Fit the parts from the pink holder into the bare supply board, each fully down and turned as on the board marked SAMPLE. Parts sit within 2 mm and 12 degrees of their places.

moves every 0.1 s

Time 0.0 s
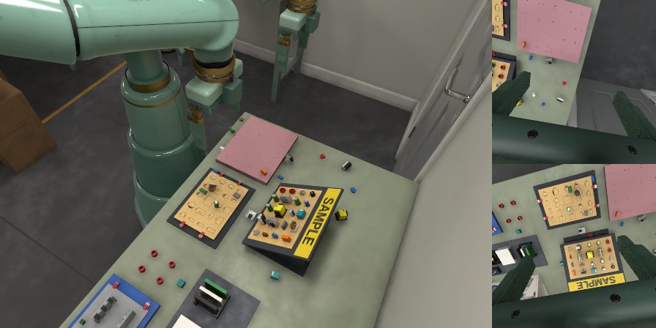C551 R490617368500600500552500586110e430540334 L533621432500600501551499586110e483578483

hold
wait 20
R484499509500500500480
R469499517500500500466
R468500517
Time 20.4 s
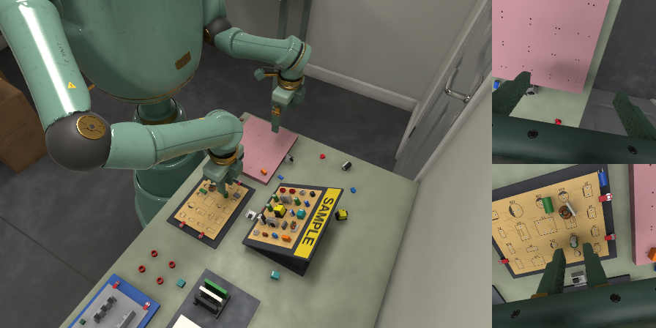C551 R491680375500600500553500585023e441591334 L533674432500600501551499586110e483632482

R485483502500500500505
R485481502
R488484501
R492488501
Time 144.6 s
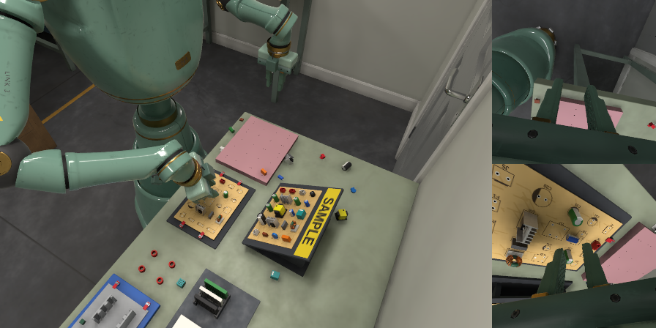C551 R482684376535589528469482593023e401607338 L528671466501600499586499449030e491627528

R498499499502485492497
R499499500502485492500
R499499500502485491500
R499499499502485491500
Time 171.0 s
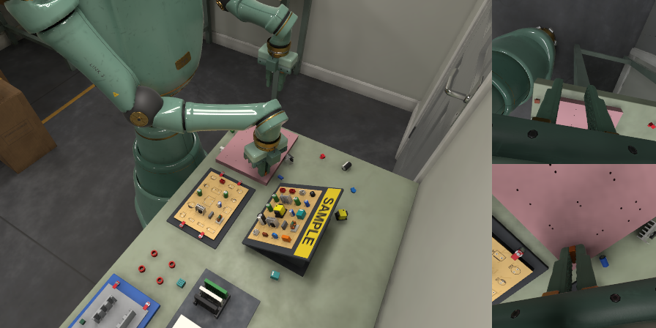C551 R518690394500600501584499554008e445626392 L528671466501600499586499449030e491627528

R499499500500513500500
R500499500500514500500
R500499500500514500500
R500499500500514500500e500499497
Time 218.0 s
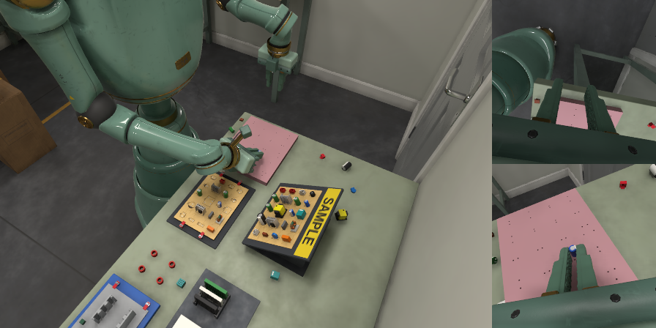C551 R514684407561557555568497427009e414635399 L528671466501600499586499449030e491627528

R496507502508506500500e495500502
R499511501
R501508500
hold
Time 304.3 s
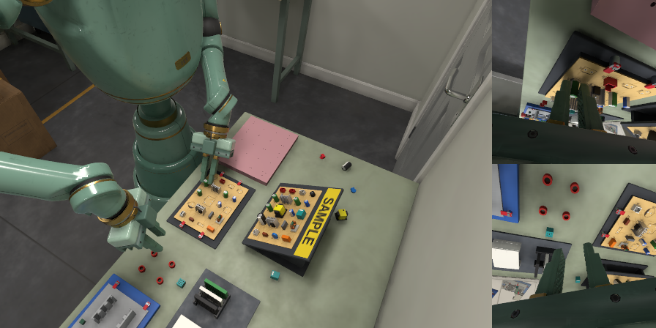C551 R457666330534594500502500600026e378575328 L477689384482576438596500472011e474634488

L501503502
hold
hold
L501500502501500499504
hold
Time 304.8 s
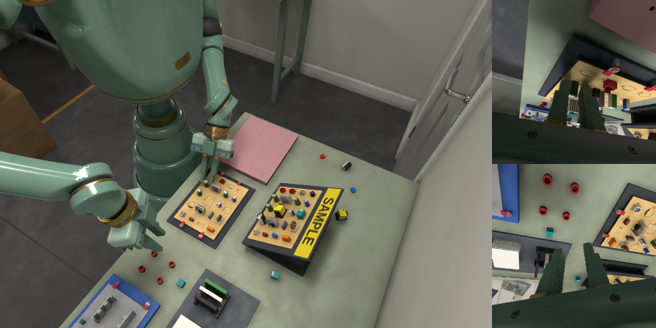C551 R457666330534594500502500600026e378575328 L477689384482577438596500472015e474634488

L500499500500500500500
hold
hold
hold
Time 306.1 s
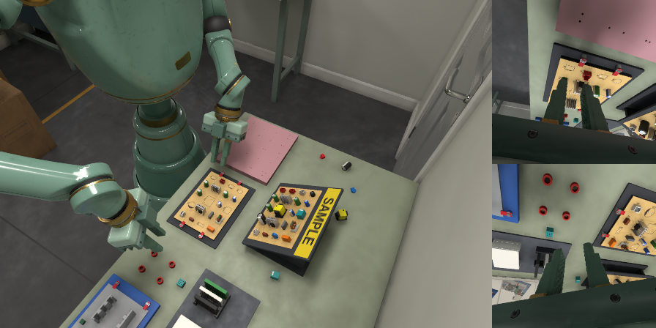C551 R457666330534594500502500600026e378575328 L486679395482588457590496456019e481633490

L518490521513511493503
L519490520513511494500
L519490519513511494497
L517490516511510494500
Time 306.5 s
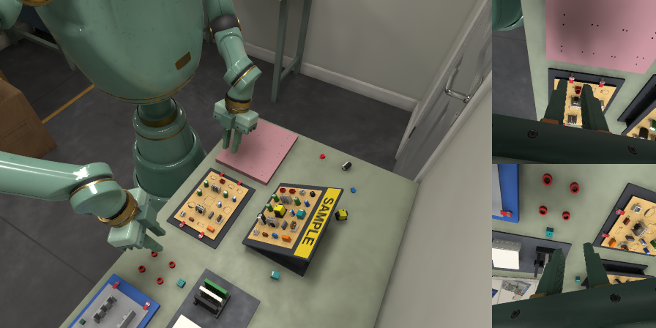C551 R457666330534594500502500600026e378575328 L494674403486596476581497441019e488632487

L514492513509508495500
L510494510508506496500
L507496507505504497500
L504498503503502499500
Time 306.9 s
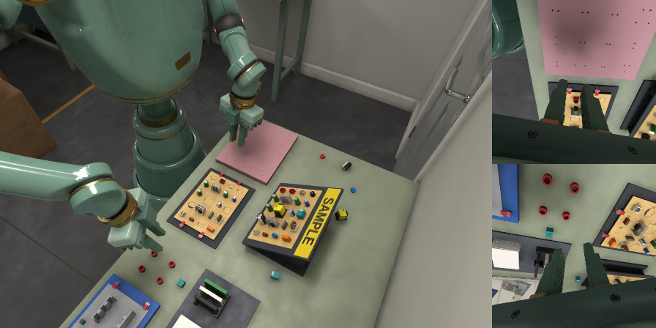C551 R457666330534594500502500600026e378575328 L498672407489598486576499435019e492630485

hold
L499499500500500500500
hold
L500500501
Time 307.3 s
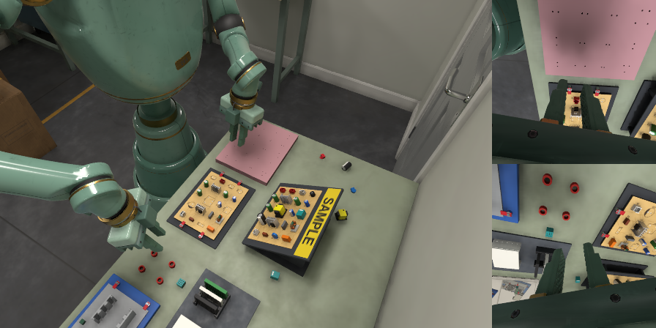C551 R457666330534594500502500600026e378575328 L498672407489598486576499435019e492630485

hold
R500500501 B501500499
R501500503 B502499497
R502500506500499500500 B504497495
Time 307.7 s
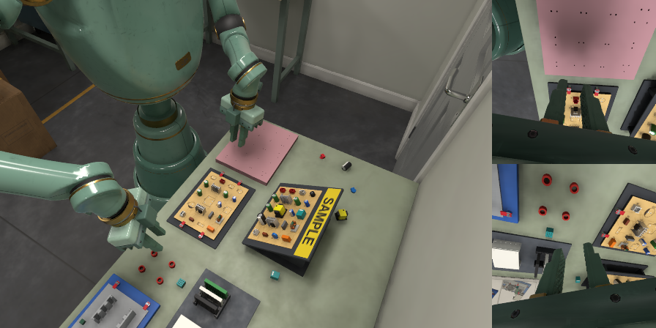C551 R457666331534594499502500600026e377576328 L498672406489598486576499434019e492630484

R502500507500498500500 B506497493
R503500509500498500500 B508496491
R505499511500498500500 B509495489
R505500512500497500500 B510495487
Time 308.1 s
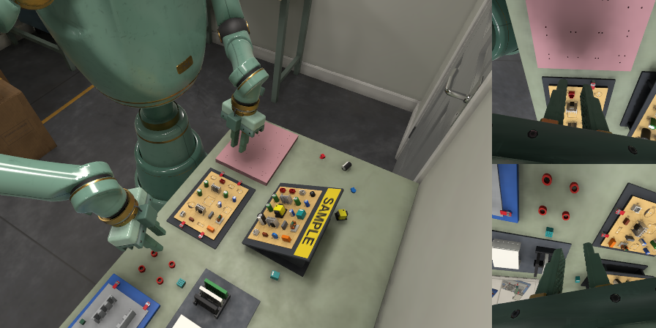C551 R457666330534594499502500600026e377577326 L499672401489598487574499432019e495630479

R505500513500497500500 B511494486
R506500515500497500500 B512493485
R506500516500497500500 B513493484
R506500516500497500500 B514493483
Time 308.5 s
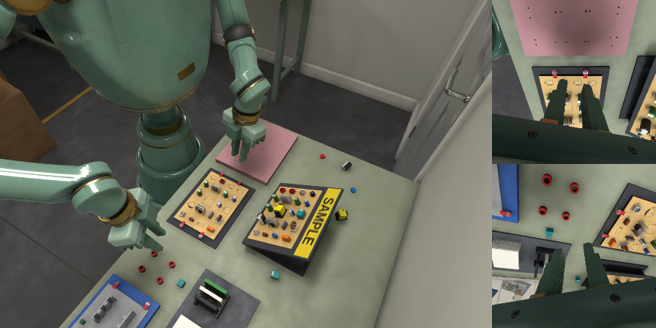C551 R457667331534594499502500600026e375580324 L499672392488598487570499429019e499630471

R507499517500496500500 B514492482
R506499517500496500500 B514492482
R506500517500497500500 B514493483
R506500516500497500500 B514493484
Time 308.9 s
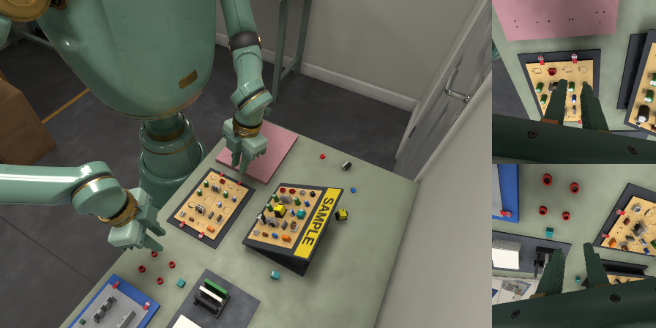C551 R457667331534594499502500600026e373584322 L499672383487598488566499425019e504630462

R506499515500497500500 B513493484
R505500514500497500500 B512493485
R504500513500497500500 B511494486
R505499512500497500500 B510495488
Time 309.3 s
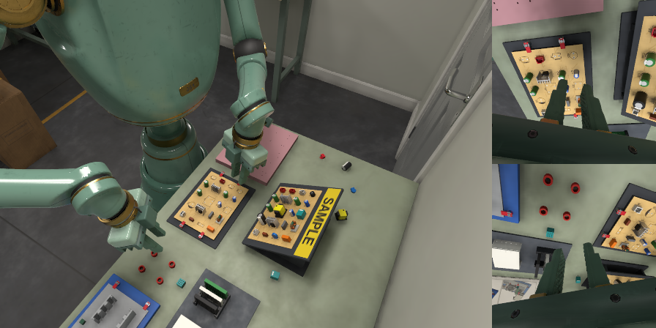C551 R457667330534594499502500600026e372588320 L499672375487598489563499422019e507630453

R505499510500498500500 B509496490
R503500509 B507496491
R502500507500499500500 B505497493
R501499505 B504498496
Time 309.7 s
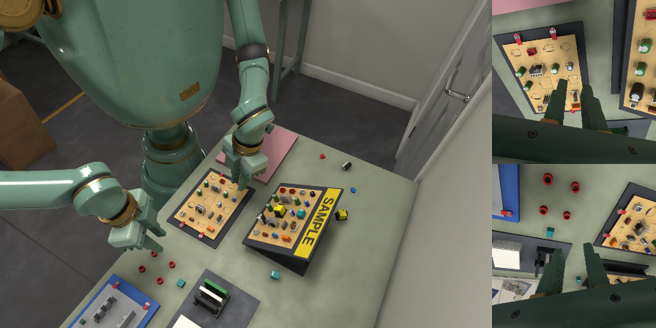C551 R457667330534594499502500600026e371590319 L499672370487598489561499421019e509630448

R501499503500499500500 B502499498
hold
hold
hold
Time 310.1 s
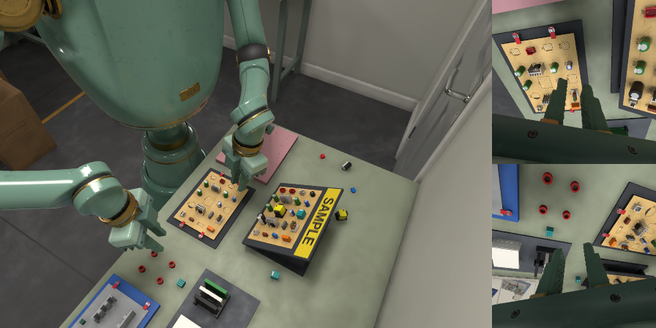C551 R458666330534594499502500600026e371590319 L499672370487598489561499421019e509630447

hold
hold
R500499500 L500499500
Re500501499 Le500504499
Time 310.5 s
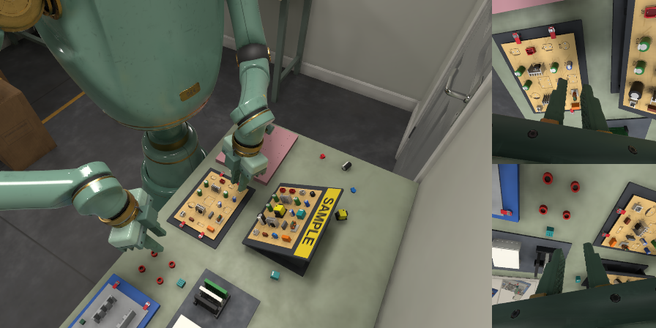C551 R458666330534594499502500600026e371590319 L499672370487598489561499421019e509630447

Re499503498 Le500508498
R500499500e499505497 Le500512498
Re499506496 L500498500e499515496
Re499507495 Le499517495
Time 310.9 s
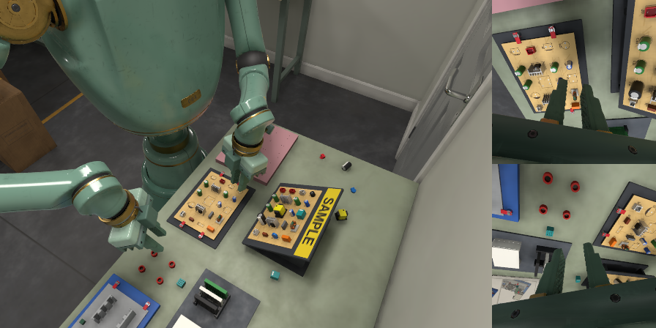C551 R458666330534594499502500600026e371592318 L499672370486598489561499421019e509635446

Re499507495 Le499518494
Re499507494 Le500519493
Re499508494 L500500500e500520492
Re499508495 Le500519492
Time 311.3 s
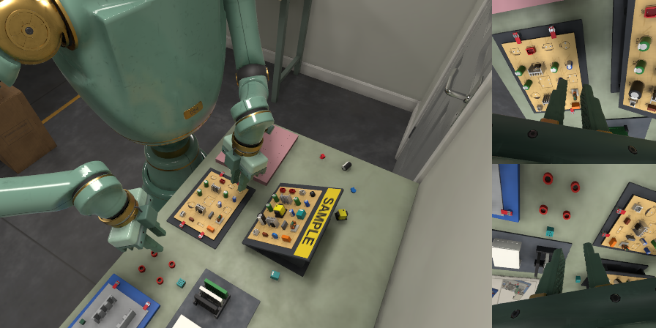C551 R458666330534594499502500600026e370595315 L499672370487598489561499421019e509644444

Re499507496 L500500500e502516493
R500500501e500506496 Le504513494
Re500505497 Le505510494
R500501501e500504498 L500501500e506507496
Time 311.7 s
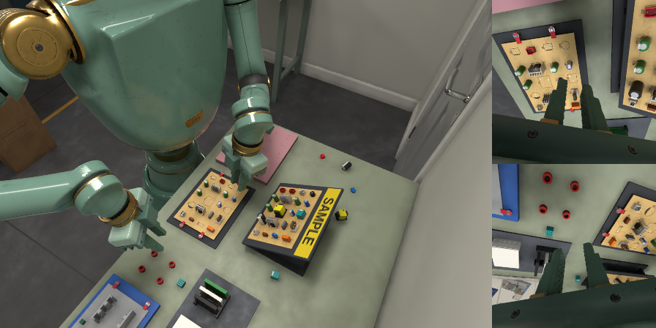C551 R458666330534594499502500600026e370598314 L499672370487598489561499421019e510650441

Le504504498
hold
hold
L514499514503502496500e530494507
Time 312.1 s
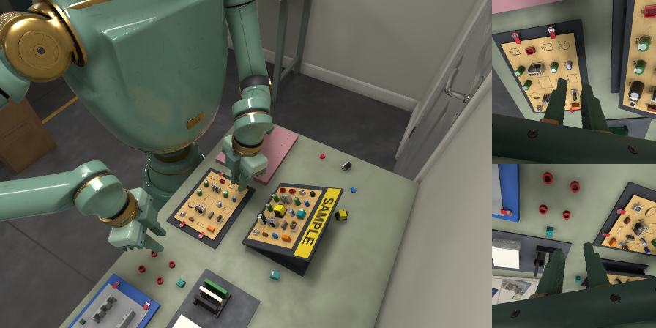C551 R458666330534594499502500600026e370598313 L499672371487599489560499420019e511651440

L529498528506505491500e559485514
L535499533507506490500e565477516
L534499533507506490500e558472516
L533499533508506490500e551469516
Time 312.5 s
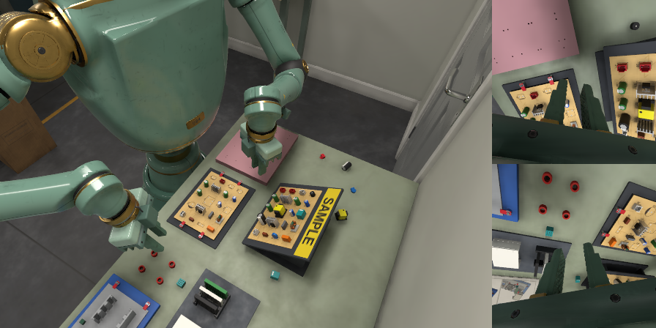C551 R458666330534594499502500600026e370599313 L514671384503600499553498415019e536642447

L533499533508506490505e545468515
R500500500 L534499533508505490500e540468515
L533499532508505489497e535468514
L534505526508505487500e526471509
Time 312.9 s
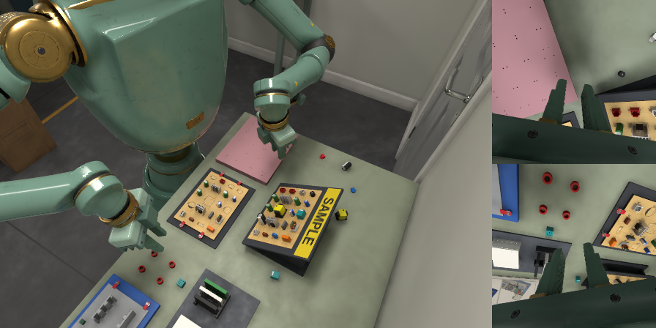C551 R458666330534594500502500600026e370599313 L529671398520598509546499411021e553629453

L536511520508504485500e519477504
L537513516508503484500e514480500
L536513515508503484500e511482497
L535513515508503484500e508487497
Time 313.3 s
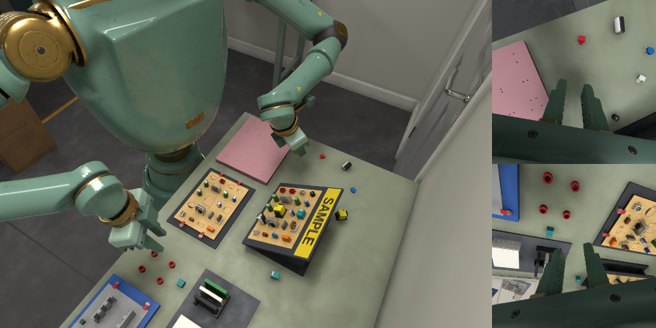C551 R458667330534594499502500600026e370599313 L545677405543588519541499409021e560620454

L534513515508503484500
L535512515507503484500
L532513514507503485500
L523516510504502490500
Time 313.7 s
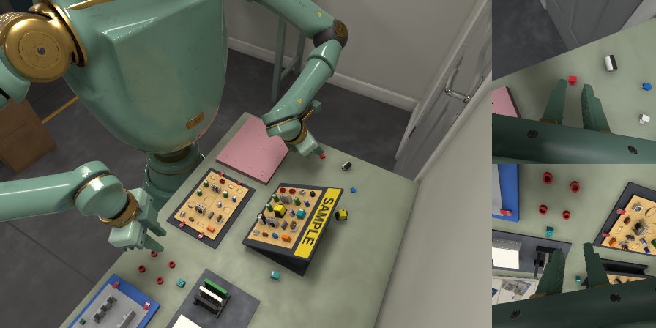C551 R458666330534594499502500600026e370599313 L559683411563574525537500407021e560620455

L513519506
L505513503
hold
L499500500
hold
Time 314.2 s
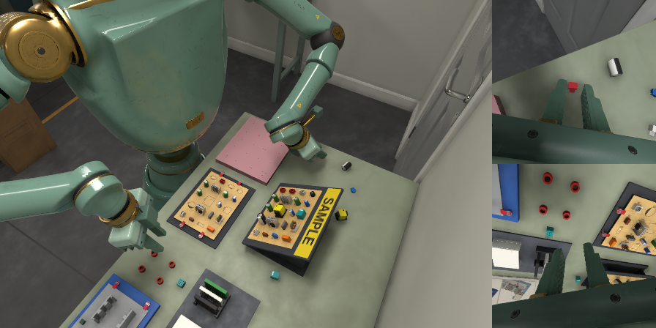C551 R458667330534594499502500600026e370599313 L561688412564573525537499407021e559622457

L500500500
L501502500500497500500
L501505501500494500500
L501506501500493500500
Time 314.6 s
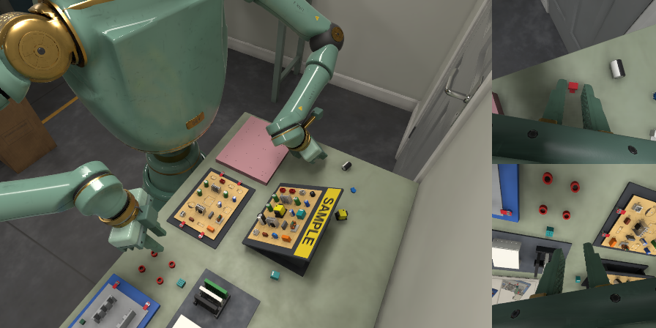C551 R458667330534594499502500600026e370599313 L562689412562573528542500409021e559622456

L501506500500493500503
L502506500500493500500
L501506501500494500495
L502505501500496500500
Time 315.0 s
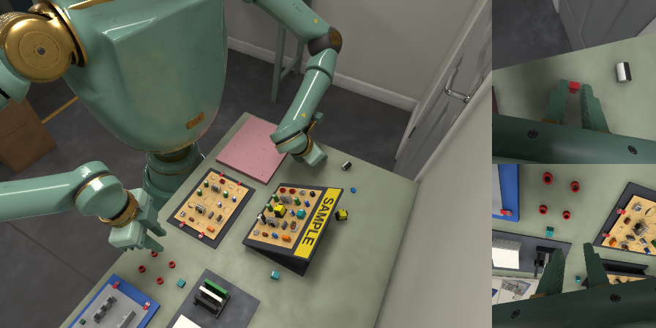C551 R458667330534594500502500600026e370599313 L563692412559573534551500414019e557624454

L503504502
L502503502
hold
hold
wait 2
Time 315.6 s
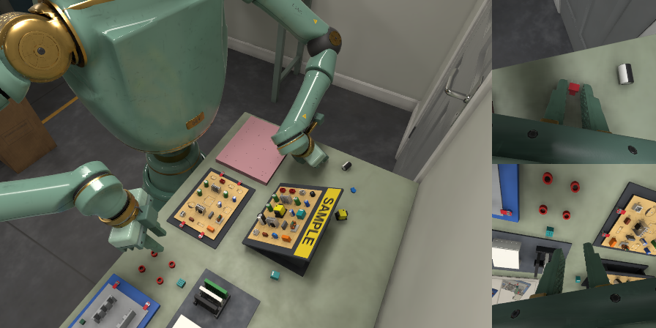C551 R458667330534594500502500600026e370599313 L563693413559573535551500414019e557624454

L500500500500500500495
hold
L500500501500500500495
hold
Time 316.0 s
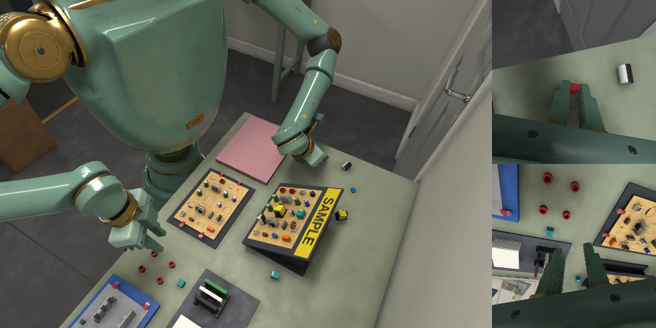C551 R458667330534594500502500600026e370599313 L563693413559573535551499414013e557624454

L500500500500500501496
hold
hold
hold
L500489500
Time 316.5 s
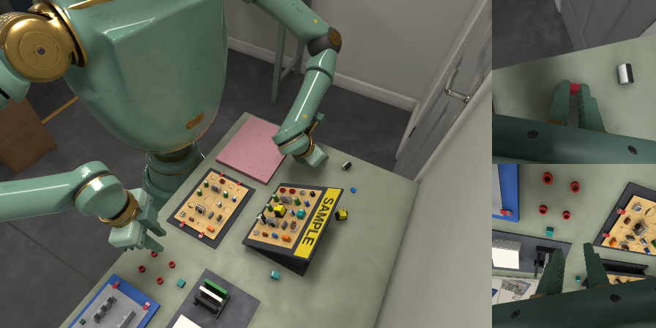C551 R458667330534594500502500600026e370599313 L563693413558573535551500414012e557624454

L500478500
L501474500
L500476500499500500500e510483499
L489485497495498504500e509484498
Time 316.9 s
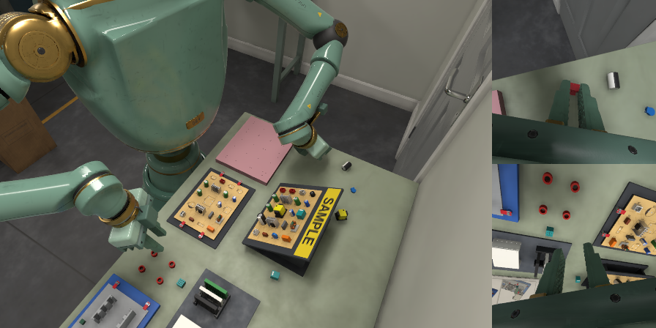C551 R458666330534594499502500600026e370599313 L563683412558574534551499414012e561618455

L477494494492497509500e505492500
L471499493490496511500
L470500492489496511500
L471500492488496512500
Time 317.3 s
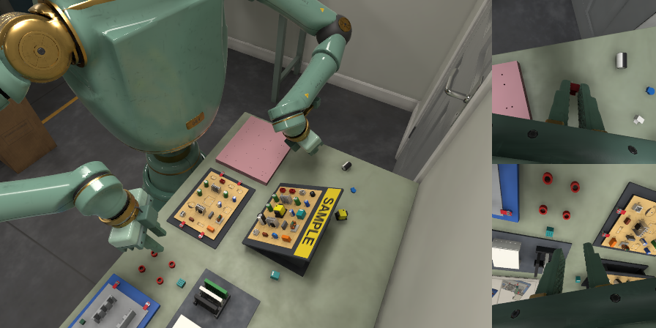C551 R458667330534594500502500600026e370599313 L552682409545586525556495417012e562617456

L472500493488496512500
L472500493489496512500
L472499493489496511500e494510514
L472499492488496511500e492512515
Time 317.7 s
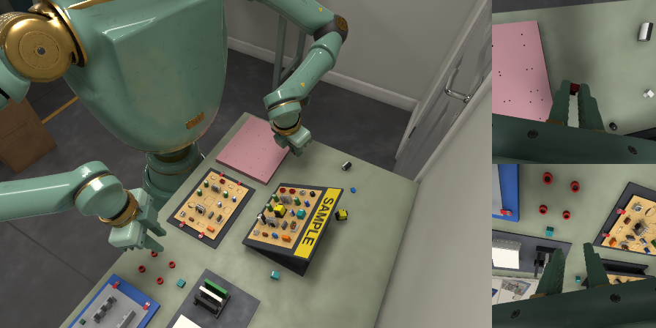C551 R458667330534594500502500600026e370599313 L539682406528595512562491422012e561620461

L471500492488496511500
L471501492489496511500
L471501493489496512500
L471500493488496512500
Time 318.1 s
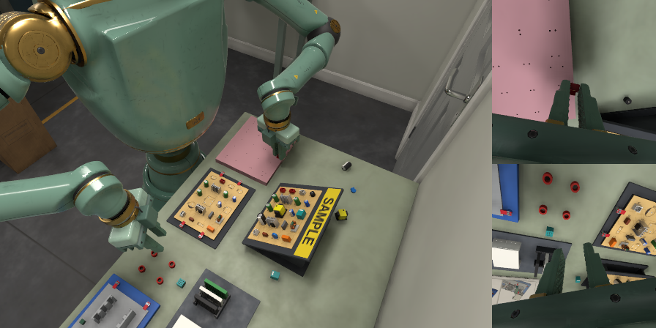C551 R458667330534594500502500600026e370599313 L527682403511599496569490428012e558624467

L471499493488497511500
L471500494488497511500
L471500493488496512500
L471500493489496512500
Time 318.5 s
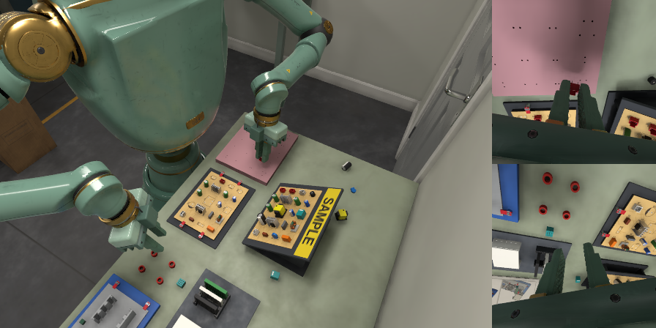C551 R458667330534594500502500600026e370599313 L514682400494598479574490434012e554628473

L471500493489496511500
L471501493488496511500
L471501493488496511500
L471501493488496511500
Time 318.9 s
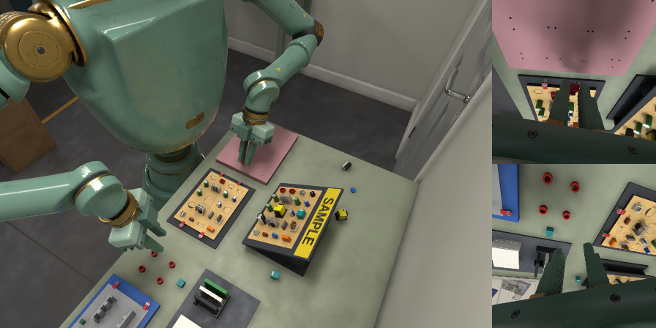C551 R458667330534594500502500600026e370599313 L501682396480591462580492440012e549632479

L471501493488496512500
L471501493488496512500
L471500492488496511500
L471500492488496511500
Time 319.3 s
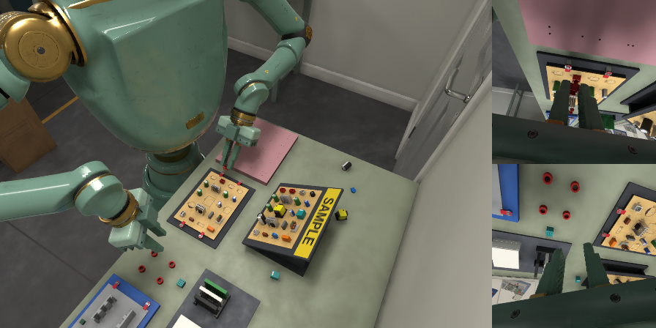C551 R458667330534594500502500600026e370599313 L489682393468578446584497446012e542637485

L474502493489497511500
L484511496493498507500
L494518499
L499514500
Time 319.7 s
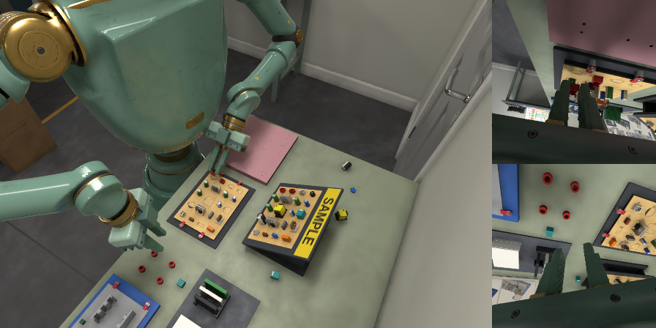C551 R458667330534594499502500600026e370599313 L481687391463568437586500449012e536640489

hold
hold
hold
L500500501
L500501501
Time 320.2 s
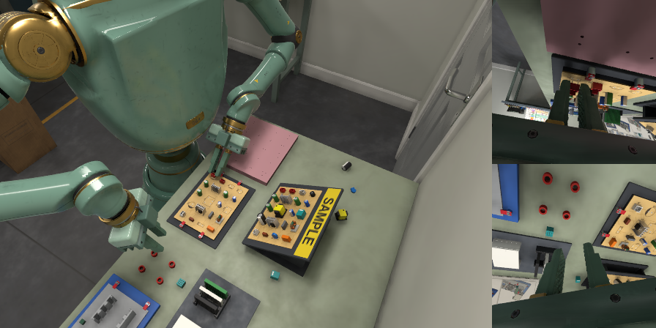C551 R458667330534594500502500600026e370599313 L481688391463568437586500449012e536640489

L500502501
hold
L500501501
L499502501
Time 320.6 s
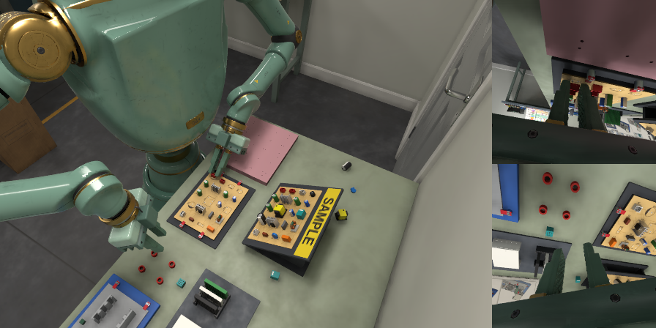C551 R458667330534594500502500600026e370599313 L481689391463568437586500449012e536640489

hold
L500502500
hold
hold
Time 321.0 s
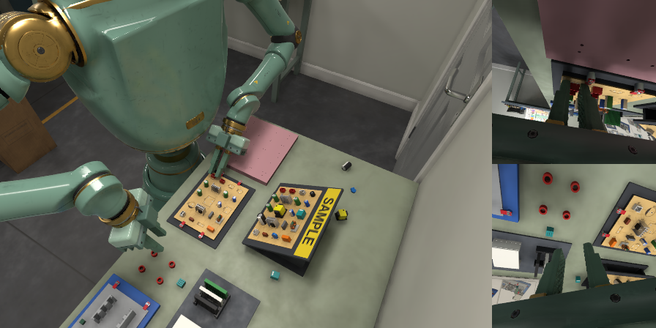C551 R458667330534594500502500600026e370599313 L481689391463568437586500449012e536640489

hold
L500499500500500500515
L500499500500500500504
hold
L500500501500500500495
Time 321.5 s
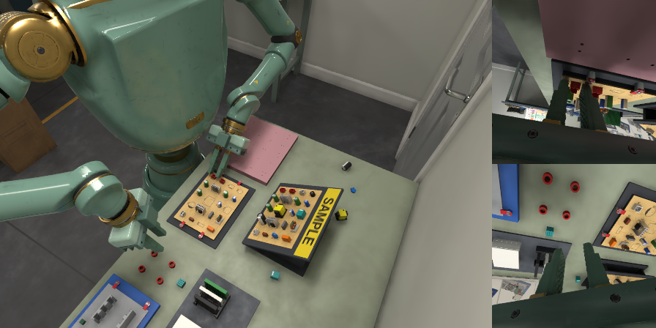C551 R458667330534594500502500600026e370599313 L481689391463568437586500449016e536640489

hold
L500500500500500500496
hold
hold
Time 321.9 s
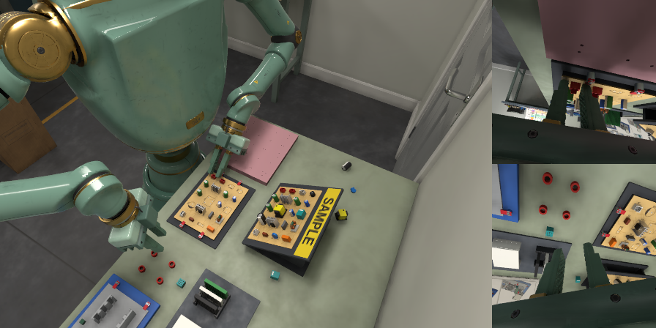C551 R458667330534594500502500600026e370599313 L481689391463568437586500449016e536640489

hold
hold
L503487505
L508476510501501499500
L520480510503504497500
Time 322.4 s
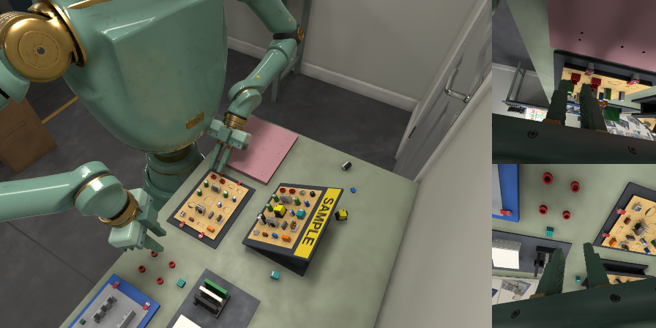C551 R458667330534594500502500600026e370599313 L483684393463569438586500449016e538638491

L531490508506508495505
L535494507507510494500
L536494508508510494497
L536493508508510493500
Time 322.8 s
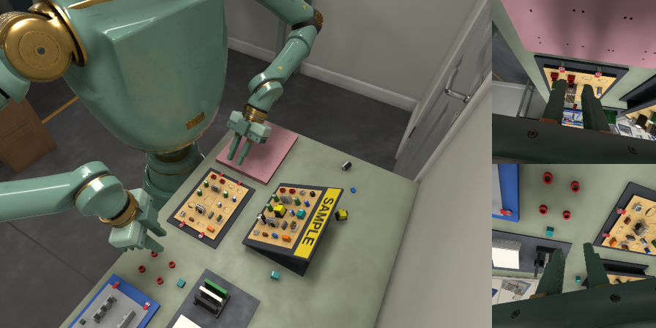C551 R458667330534594499502500600026e370599313 L497680397462578450578498438018e551626488

L536493507508511493500
L536493508508511494500
L535493508508510494500
L536492508508510493500
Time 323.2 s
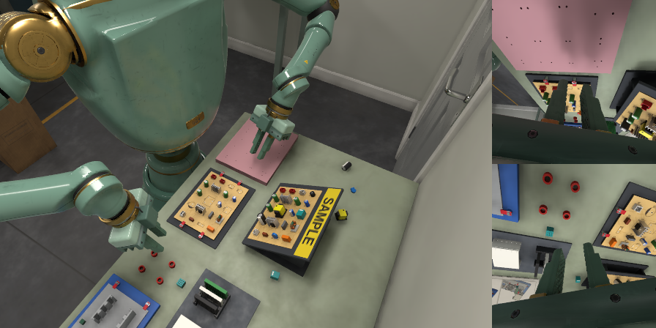C551 R458667330534594499502500600026e370599313 L513677400464586465568499426018e560616485

L536493506507510493505
L536499500506511492500
L535504493505513491500
L535505490504514491500
